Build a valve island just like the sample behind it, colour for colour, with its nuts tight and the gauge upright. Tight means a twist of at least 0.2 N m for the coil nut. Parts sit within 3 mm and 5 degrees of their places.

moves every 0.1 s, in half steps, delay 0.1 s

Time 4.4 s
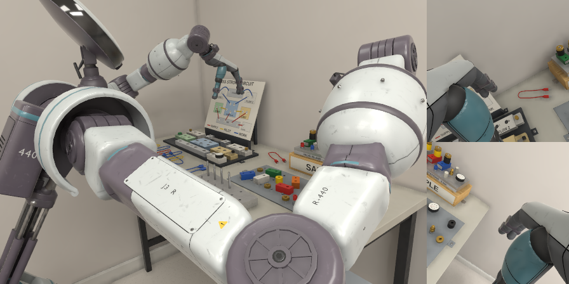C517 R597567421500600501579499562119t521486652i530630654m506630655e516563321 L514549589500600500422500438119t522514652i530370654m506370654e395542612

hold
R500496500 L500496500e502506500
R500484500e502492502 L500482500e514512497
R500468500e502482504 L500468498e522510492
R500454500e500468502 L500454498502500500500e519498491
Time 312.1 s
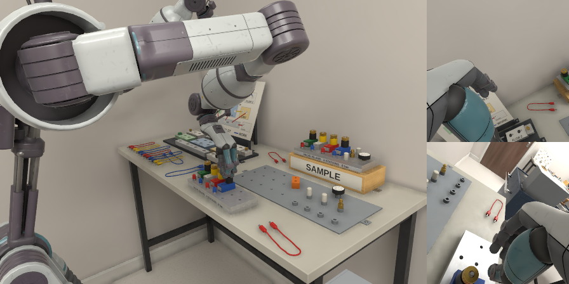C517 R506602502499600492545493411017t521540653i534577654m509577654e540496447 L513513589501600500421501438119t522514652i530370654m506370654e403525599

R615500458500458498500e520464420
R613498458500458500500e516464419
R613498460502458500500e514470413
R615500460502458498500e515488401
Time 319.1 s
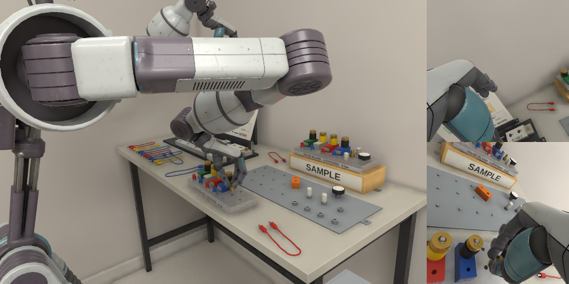C517 R508611501506600494600494499000t521547653i534566654m509570655e547513427 L514513589500600500421501438119t522514652i530370654m506370654e403525599

hold
hold
R496506504500500498500
R494510506498500496500
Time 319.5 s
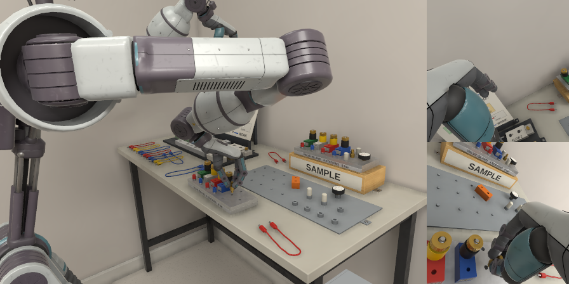C517 R508611501506600494600494499000t521547653i533566654m509570655e547513427 L514513589501600500421501438119t522514652i530370654m506370654e403525599

R496510504
R500506502
hold
hold
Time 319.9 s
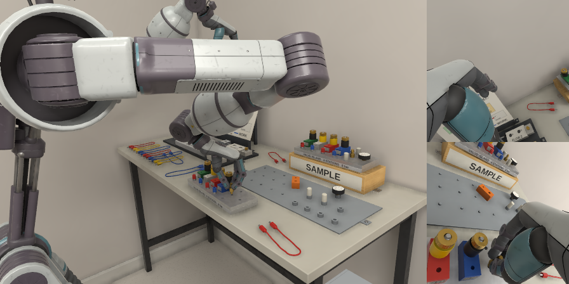C517 R507613502508599493600492499000t521547653i533566654m509570655e546514430 L514513589501600500421501438119t522514652i530370654m506370654e403525599

hold
hold
hold
R500502498
hold
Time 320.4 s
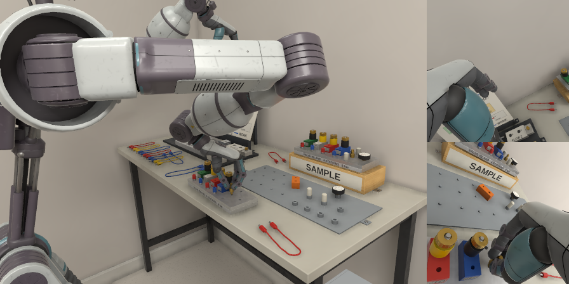C517 R507613502508599493600492499000t521547653i533566654m509570655e546515430 L514513589501600500421501438119t522514652i530370654m506370654e403525599

R502504496
R502506498
R502508498
R500508500
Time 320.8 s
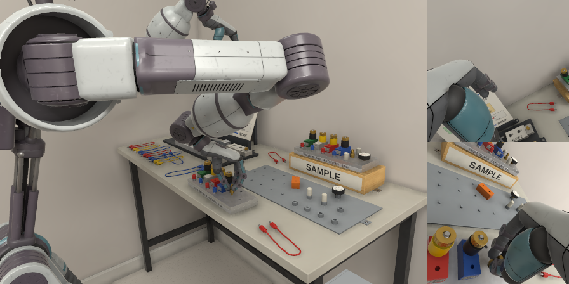C517 R507614501508599493600492499000t521547653i533566654m509570655e546515429 L514513589501600500421501438119t522514652i530370654m506370654e403525599

Rt498506499i500499500m500494497
Rt498507498
Rt499508498m500493497
hold
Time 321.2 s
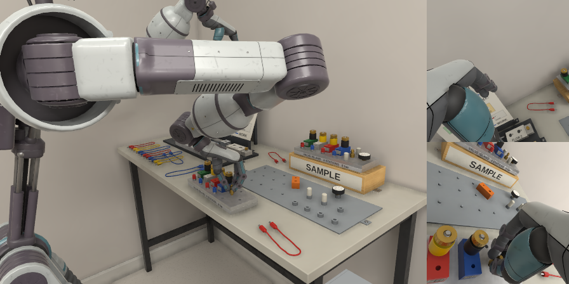C517 R507614501508599493600492499000t521548653i533566654m509570655e546515430 L514513589500600500421501438119t522514652i530370654m506370654e403525599

Rt499509497i500498499m499492496
R500506500t499511496i500497498m499491495
R498508500t499512496m499490495
R498512500i499498499
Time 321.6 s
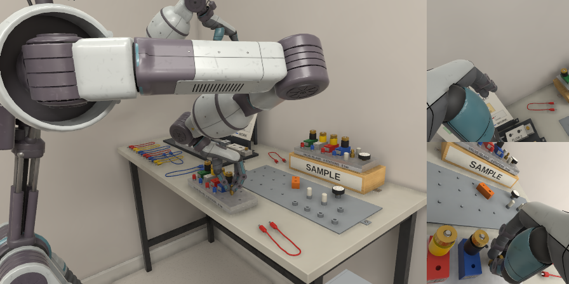C517 R507615501508599493600492499000t521548653i533565653m509570655e546515430 L514513589501600500421501438119t522514652i530370654m506370654e403525599

R498516500
R500520502t502511496i499497499m500493497
R500522502t502507498i500499500m500495498
R500520500t501503499i500500501m500496498
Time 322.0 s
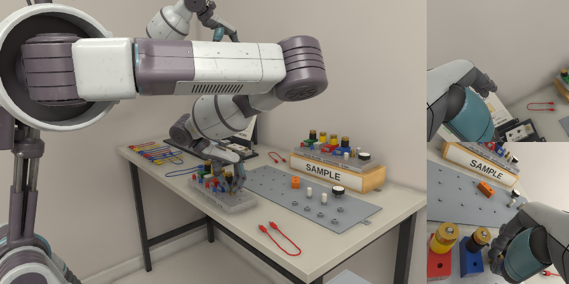C517 R507616501508599493600492499000t521549652i533565653m509570654e546516430 L513513588501600500421501438119t522514652i530370654m506370654e403525599

hold
hold
R502508500
R502502500
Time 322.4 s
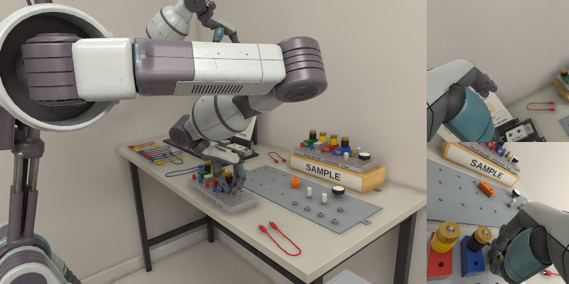C517 R507616501508599493600492499000t521548652i533565654m509570654e546517430 L513513589500600500421501438119t522514652i530370654m506370654e403525599

R502498500
R502496500
Rt501506498i500500499
Rt501507498m500495498
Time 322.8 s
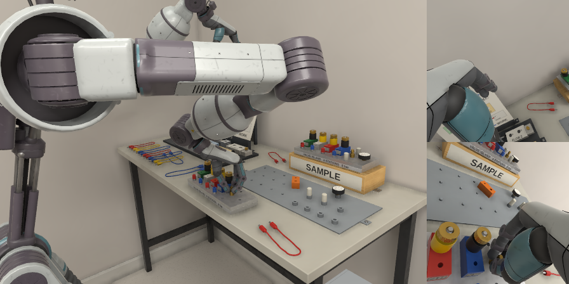C517 R507616501508599493600492499000t521548653i533565654m509570654e546517430 L514513589501600500421501438119t522514652i530370654m506370654e403525599

Rt501508498i499499499
R500498502t501509498m500494498
Rt501509497i499498499
Rt501504498i500501500m500497498
R500500500t500496500i500506501m500503499
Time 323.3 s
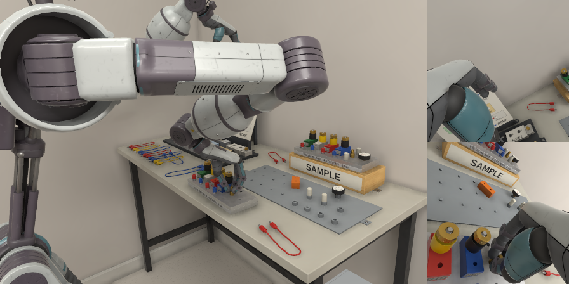C517 R507616501508599493600492499000t522549653i533566654m509570655e546516430 L514513589501600500421501438119t522514652i530370654m506370654e403525599

Rt500491501i501510501m500506500
Rt500491501i500509501m500507500
hold
R500498500i500502500m500502500
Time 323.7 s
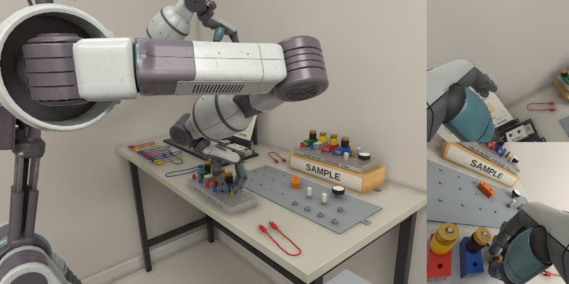C517 R507616501508599493600492499015t521540653i534576655m509576654e546516430 L514513589501600500421501438119t522514652i530370654m506370654e403525599

R500486500
R500474500
R500464500
R504460500
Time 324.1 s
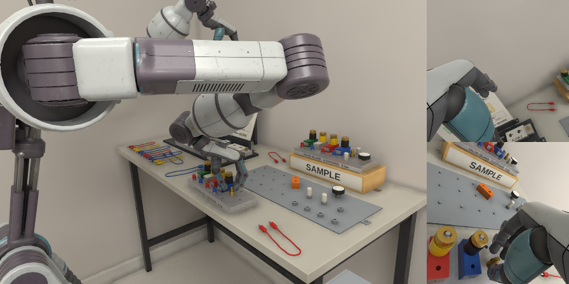C517 R507612501508599493600492499018t522539653i534577655m509577654e546513429 L514513589501600500421501438119t522514652i530370654m506370654e403525599

R520472499
R540488497e506474473
R568500495498498502500
R594500495500498502500
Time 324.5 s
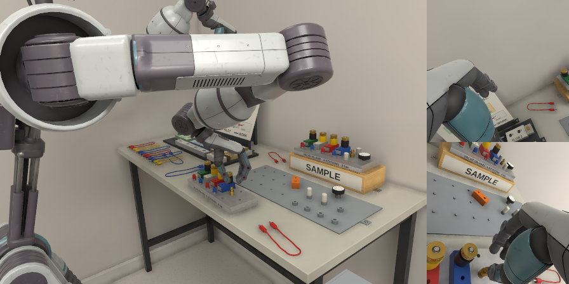C517 R511607501508599493600492499018t522539653i534577654m509577654e547509426 L513513589501600500421501438119t522514652i530370654m506370654e403525599

R608500492502498500500
R614500492502496500500
R616500492
R618500492502498500500
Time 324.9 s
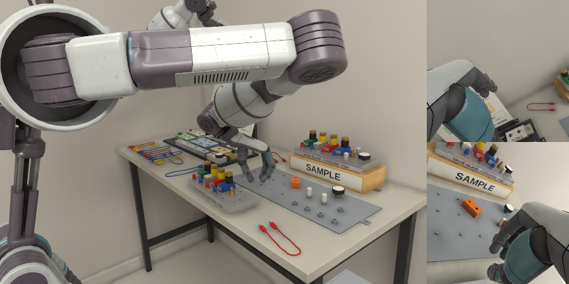C517 R532607500507600493600493501018t522539653i534577654m509577654e549505412 L514513589501600500421501438119t522514652i530370654m506370654e403525599

R618498494504496500500
R616500492e499488452
R606506492502498500500
R592512495502498500500
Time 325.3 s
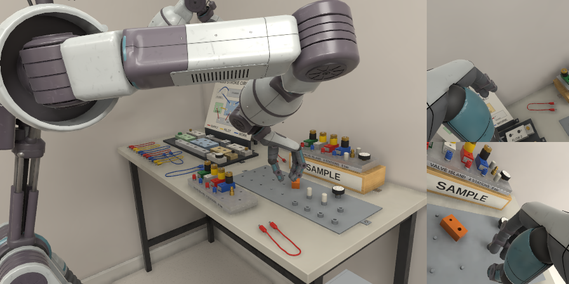C517 R557607498506600494600494503018t522539653i534577654m509577654e549502400 L514513589501600500421501438119t522514652i530370654m506370654e403525599

R566518495
R540520497
R518514499
R504508500
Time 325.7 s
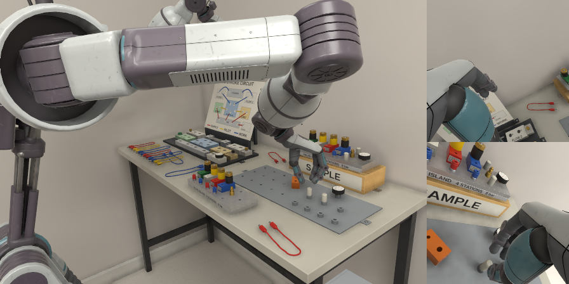C517 R572610498506600494600494504018t522539653i534577655m509577654e549503398 L514513589500600500421501438119t522514652i530370654m506370654e403525599

hold
hold
hold
hold
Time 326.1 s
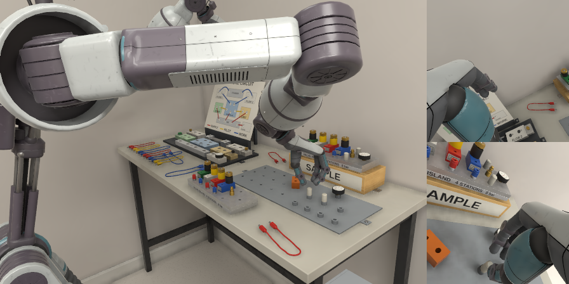C517 R573611498506600495600494504018t522539653i534577655m509577654e549504398 L514513589501600500421501438119t522514652i530370654m506370654e403525599

R500508500
R500516500
R500524500
R500526500
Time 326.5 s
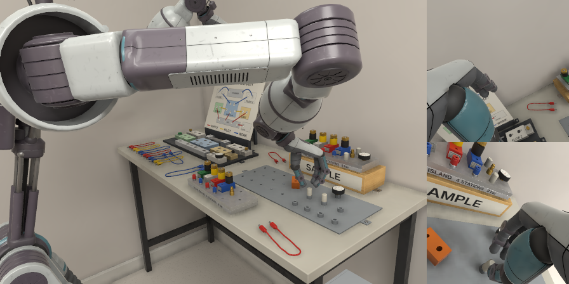C517 R573614498506600495600494504018t522539653i534577655m509577654e549505398 L514513589500600500421501438119t522514652i530370654m506370654e403525599

R500524500
R500518500
R500508500
hold
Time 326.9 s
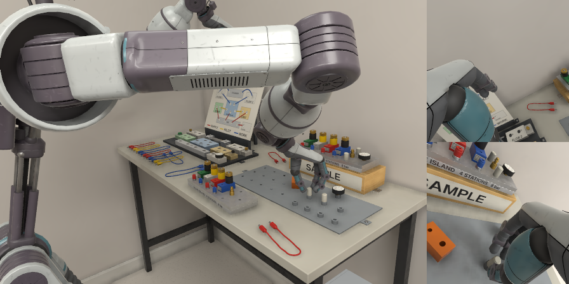C517 R573618498506600495600494504018t522539653i534577655m509577654e549508399 L514513589500600500421501438119t522514652i530370654m506370654e403525599

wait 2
Rt500503500i500499500m500498500
Rt500506500i500495500m500495500
Rm500495500
Rt500505500i500495500m500495500
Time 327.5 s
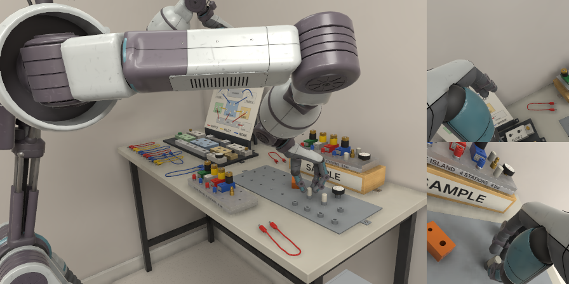C517 R573618498506600495600494504014t522541653i534576655m509575655e549508399 L514513589501600500421501438119t522514652i530370654m506370654e403525599

Rt499500500i500495500m500495500
Rt500501500i500499500m500499500
Rt500505498i499499499m500499499
Rt501510497i499499499m500498498
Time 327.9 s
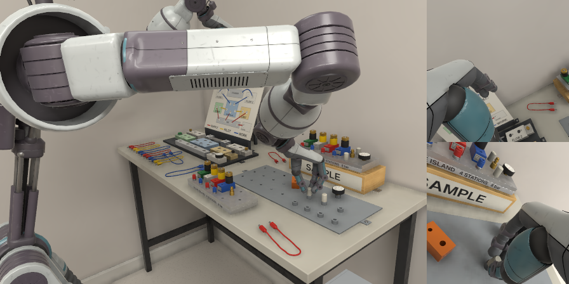C517 R573618498506600495600494504008t521542654i534571655m509571655e549508399 L514513589501600500421501438119t522514652i530370654m506370654e403525599

Rt501512497i499497499m500496498
R500498500t501510497i499496499
R500492500i499495498
R500486500t500508497m499495498
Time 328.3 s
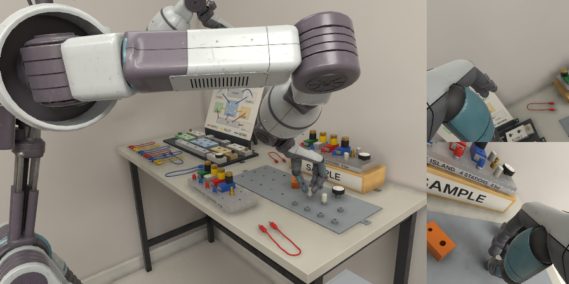C517 R572618498506600495600494504006t522546653i533572655m509572655e549507399 L514513589500600500421501438119t522514652i530370654m506370654e403525599

R500482500500498500500
R496476500
R490472501500494500500
R468476504500482500500e499478486
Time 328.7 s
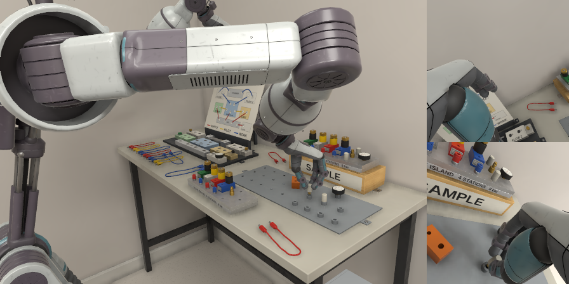C517 R572613498506600495600494505006t522545653i533571654m509571654e549505397 L514513589501600500421501438119t522514652i530370654m506370654e403525599

R444484508500470500500
R417492512500454500500
R399498513500444502500
R389500514500438502500
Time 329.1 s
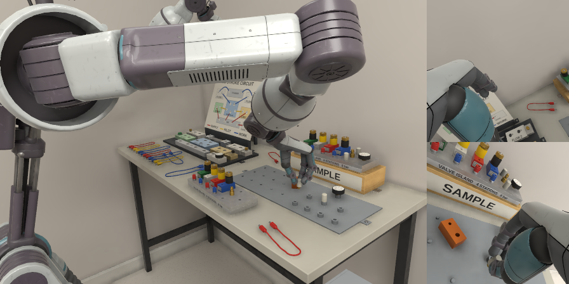C517 R558611500508600497595493531006t521545653i533571654m509571654e549502393 L514513589501600500421501438119t522514652i530370654m506370654e403525599

R385500516500436502500e496516466
R383502516500434502500e495526464
R385502514500436502500e496536466
R395502514500442502500e498530474
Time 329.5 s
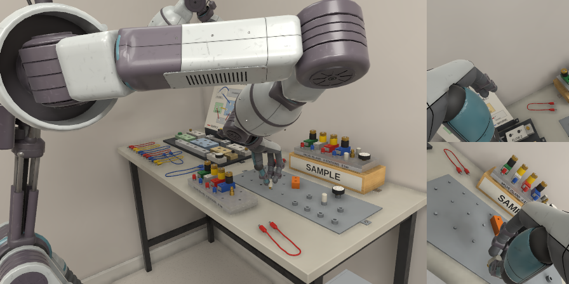C517 R537610503509600499575494566006t521545653i533571654m509571654e548504388 L514513589501600500421501438119t522514652i530370654m506370654e403525599

R409502513502450504500e496534476
R437500511502462504500e497524482
R460502505502476502500
R482502503500488502500
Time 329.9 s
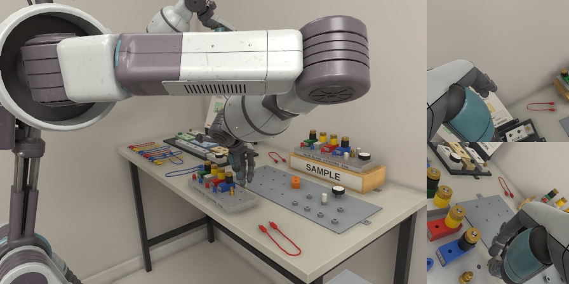C517 R518610505508600502546494589006t521545653i533571654m509571654e548511384 L514513589501600500421501438119t522514652i530370654m506370654e403525599

hold
hold
hold
hold
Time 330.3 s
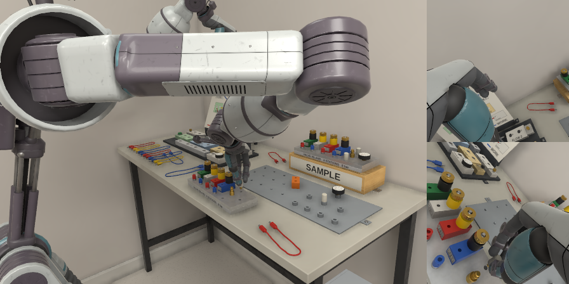C517 R516611506507600503541494591006t521545653i533571654m509571654e548511384 L514513589501600500421501438119t522514652i530370654m506370654e403525599

hold
R496506496504500498500
R494510494506500496500
R496512494
R498506500
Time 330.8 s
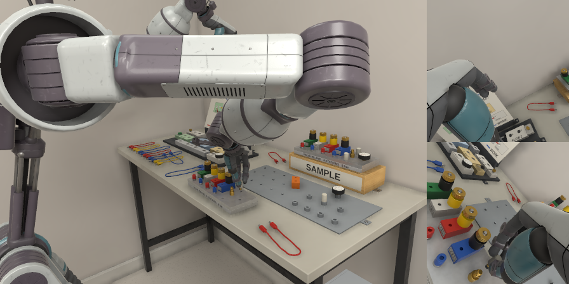C517 R515612505509599505541492591006t521545653i533571654m509571654e547513383 L514513589500600500421501438119t522514652i530370654m506370654e403525599

hold
hold
hold
hold
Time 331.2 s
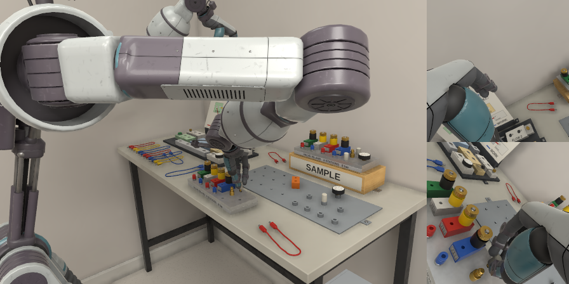C517 R515613505509599505541491591006t521545653i533571654m509571654e547514383 L514513589501600500421501438119t522514652i530370654m506370654e403525599

hold
R500502498
R502502498
R504504500
R504506502
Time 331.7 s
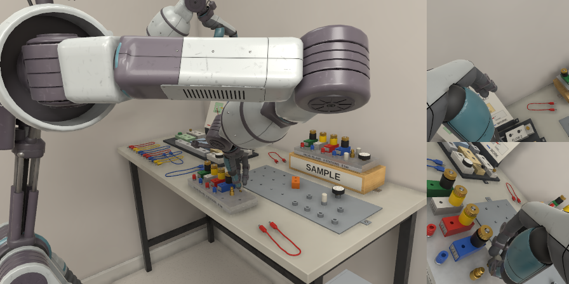C517 R515613505509599505541491591006t521545653i533571654m509571654e547514383 L514513589501600500421501438119t522514652i530370654m506370654e403525599

R502508502
R500508500
hold
hold
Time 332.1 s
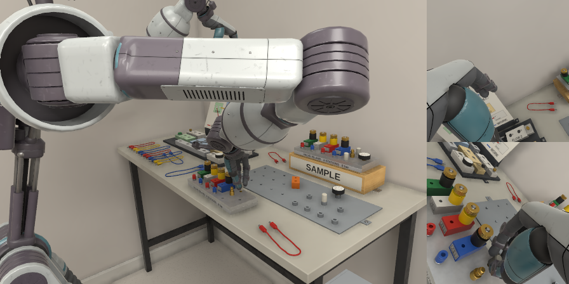C517 R515614505509599505541491591005t521545653i533571654m509571654e547514383 L514513589501600500421501438119t522514652i530370654m506370654e403525599

hold
R500506500t501513496i499494498m500494497
R500508500t501515495i499493498m500492496
R500512498t501516495
R500518498
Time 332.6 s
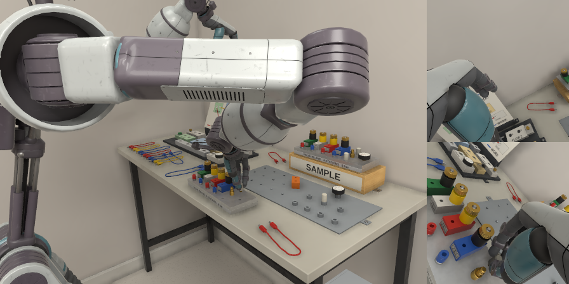C517 R515614505509599506541491591005t521546653i533571654m509571654e547515383 L514513589501600500421501438119t522514652i530370654m506370654e403525599

R502522500
R502526500e498524500
Re498524498
hold
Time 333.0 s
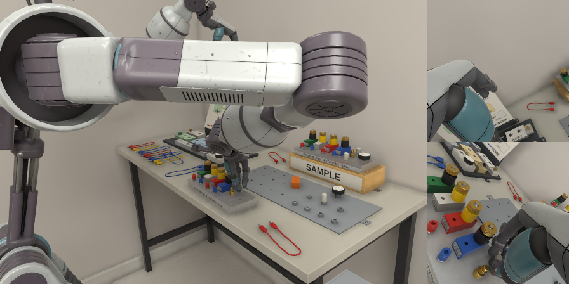C517 R515616505509599506541491591004t521546653i534570654m509570653e547517383 L513513589501600500421501438119t522514652i530370654m506370654e403525599

hold
hold
R500508498
R500504498
R500500500
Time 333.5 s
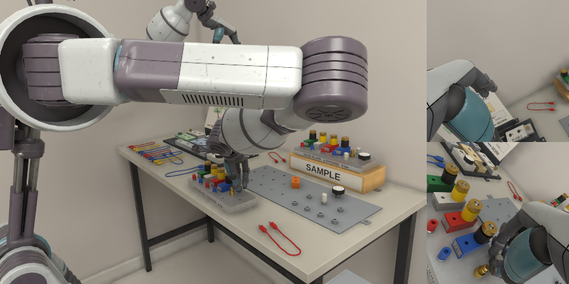C517 R515616505509599506541491591004t521546653i534571654m509571653e547518383 L513513589501600500421501438119t522514652i530370654m506370654e403525599

R500498500
R500498500
R500498500
hold
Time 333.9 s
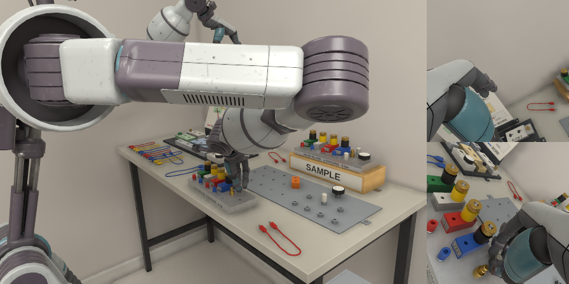C517 R515616505509599505541491591004t521546653i534571654m509571654e547518382 L514513589501600500421501438119t522514652i530370654m506370654e403525599

hold
R500500500t501512496i499494498m500494498
Rt500504499i500498499m500498499
Rt500499500i500501500m500501500
hold
Rt500499500i499501500m500501500
R500498500i500501500m500501500
R500484500t500497500i500503500m500503500
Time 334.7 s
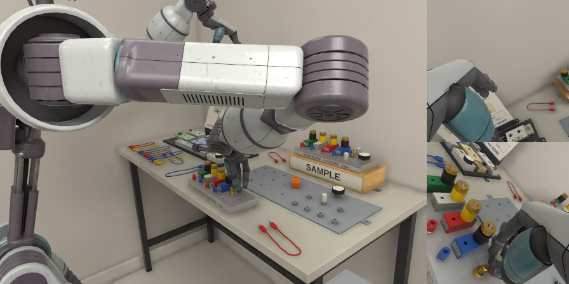C517 R515616505509599505541491591008t522544653i534573655m509573654e547518382 L514513589501600500421501438119t522514652i530370654m506370654e403525599

R500468500t500496500i500504500m500505500
R508462497500504500500
R522468492498512500500t500497500m500501500
R551482484498524500500
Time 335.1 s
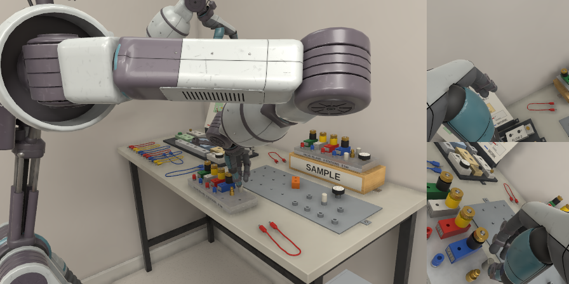C517 R516610505509599505543491590016t521540653i534577655m509578654e547515381 L514513589501600500421501438119t522514652i530370654m506370654e403525599

R579494476500538500500e494494478
R602502469500550502500e494498478
R618500466498556500500m500501500e495498484
R624502463498558500500e497502490
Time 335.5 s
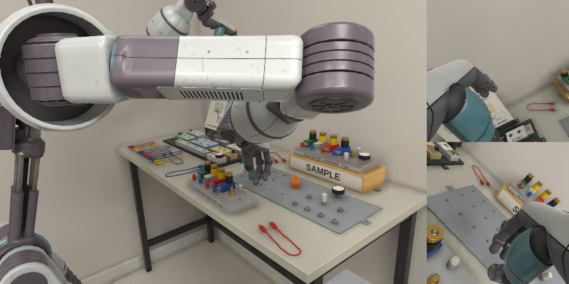C517 R534608499509600502568492573017t521539653i534577655m509577654e546513376 L514513589501600500421501438119t522514652i530370654m506370654e403525599

R624500465500560500500e500500498
R622504463498560500500
R622500465498560500500
R616500468498556498500
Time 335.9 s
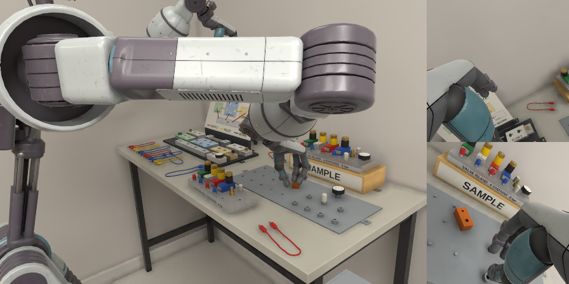C517 R560608491507600498592494538018t521539653i534577655m509578654e546513375 L514513589501600500421501438119t522514652i530370654m506370654e403525599

R602504471498550498500
R575512479500536498500
R547518487500522498500
R522516494498510498500
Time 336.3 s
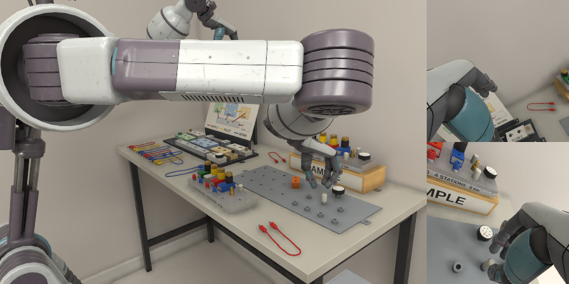C517 R580611486505600496600495506018t521539653i534577655m509578654e546515378 L514513589500600500421501438119t522514652i530370654m506370654e403525599

R508506499
R500500500500500498500
hold
hold
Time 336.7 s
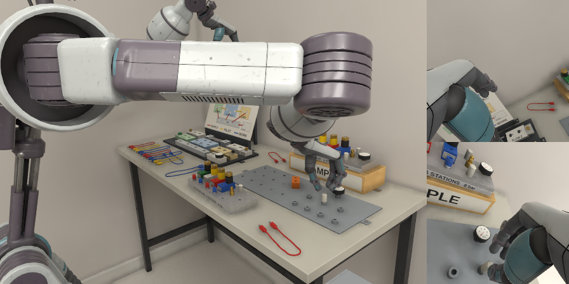C517 R581611485506600495600494504018t521539653i534577655m509578654e546516379 L514513589501600500421501438119t522514652i530370654m506370654e403525599

hold
R500510502
R500518502e501500508
R500524500
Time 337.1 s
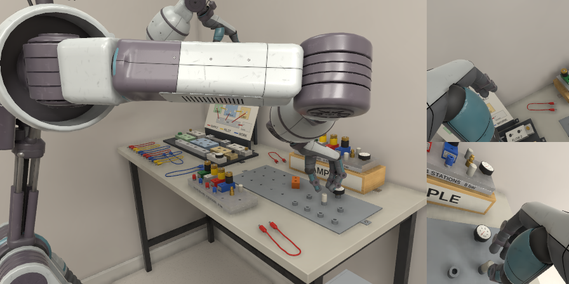C517 R581613485506600495600494504018t521539653i534577655m509578654e546516379 L514513589501600500421501438119t522514652i530370654m506370654e403525599

R500524500
R498526498
R500518500
hold
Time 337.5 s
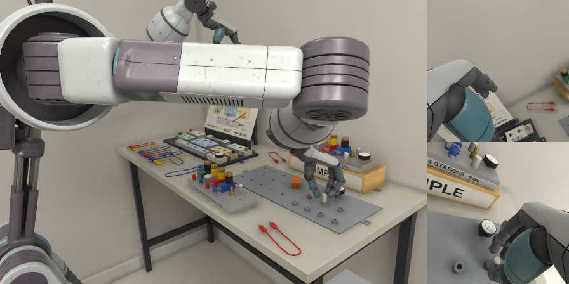C517 R581618486506600495600494504018t521539653i534577655m509578654e546518381 L514513589501600500421501438119t522514652i530370654m506370654e403525599

hold
R500500498
hold
hold
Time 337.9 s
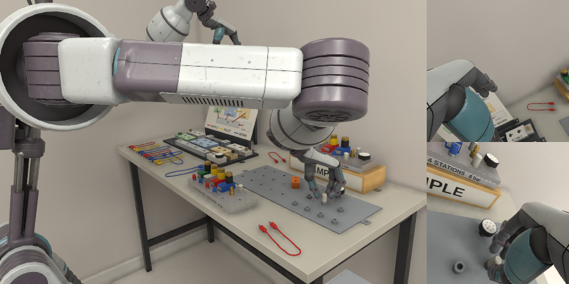C517 R581618485506600495600494504018t521539653i534577655m509578654e546518381 L514513589501600500421501438119t522514652i530370654m506370654e403525599

hold
Rt500503500i500496500m500497500
Rt500504500i500495500m500496500
Rt500504500i500495500m500496500
Rt500504500i500494500m500496500
Rt500504500i500494500m500496500
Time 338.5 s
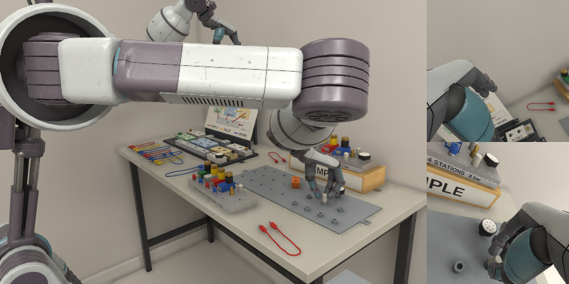C517 R581618485506600495600494504010t521543653i534572655m509574654e546518381 L514513589501600500421501438119t522514652i530370654m506370654e403525599

Rt500499500i500499499m500496500
Rt500502499i499498499m500500499
Rt501506498i499497499m500499499
Rt501509498i499496499
